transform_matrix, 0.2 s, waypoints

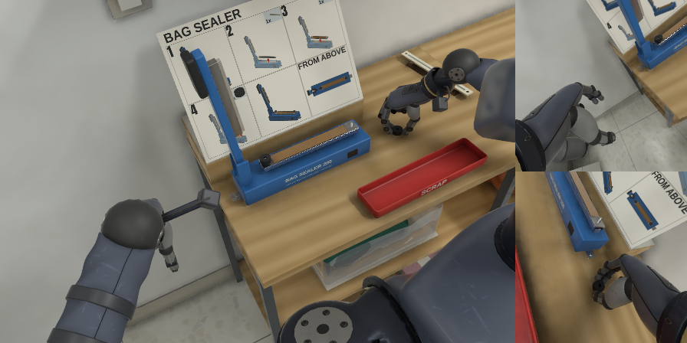R 562 -250 15, 0 0 -100, 76 65 0, 20, tips 15 30 124, 24 65 125, 6 65 125, -10 42 59, -21 41 54. L 395 358 185, 0 0 -100, -100 0 0, 70, tips 15 -4 125, 24 -89 126, 6 -89 125, -10 -40 66, -22 -39 60. Base. Camera -74 310 810, 64 -19 -74, -41 -90 -12
right matrix: -0.649 0.760 -0.002 0.562 0.760 0.649 0.002 -0.250 0.003 0.000 -1.000 0.015; gripper: 0.020; thumb: 0.015 0.030 0.124; index: 0.024 0.065 0.125; middle: 0.006 0.065 0.125; ring: -0.010 0.042 0.059; little: -0.021 0.041 0.054
left matrix: 0.001 -1.000 -0.001 0.395 -1.000 -0.001 0.000 0.358 0.000 0.001 -1.000 0.185; gripper: 0.070; thumb: 0.015 -0.004 0.125; index: 0.024 -0.089 0.126; middle: 0.006 -0.089 0.125; ring: -0.010 -0.040 0.066; little: -0.022 -0.039 0.060
base: 0.000 0.000 0.000

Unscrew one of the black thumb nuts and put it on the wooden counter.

right matrix: -0.650 0.760 -0.002 0.563 0.760 0.650 0.001 -0.251 0.002 0.000 -1.000 0.015; gripper: 0.004; thumb: 0.016 0.035 0.123; index: 0.023 0.063 0.125; middle: 0.006 0.063 0.125
left middle: 0.006 -0.090 0.125; little: -0.021 -0.039 0.060
